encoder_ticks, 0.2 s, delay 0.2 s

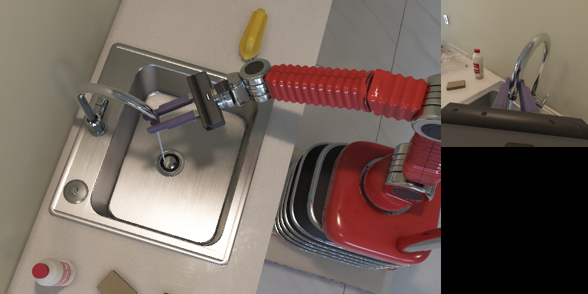R joints 5 9 114 107 41 -125, 697 110 1149, 79 55 -25, 57 -82 0, 23. Camera 488 439 2299, 3 -27 -96, -96 -28 5
2106,2154,3345,3270,2511,629,23

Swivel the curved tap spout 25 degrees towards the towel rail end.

2177,2201,3281,3138,2642,678,13
